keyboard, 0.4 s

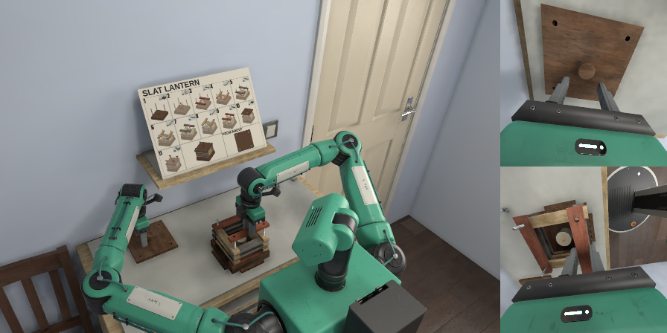R 35 968 989, 0 100 0, 54 0 -84, 23. L -360 1090 1055, 1 100 0, 54 -1 -84, 56. Base. Camera 1139, 2 58 82, 100 -4 0

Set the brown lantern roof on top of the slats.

R> x23 L> a1 f4 w1
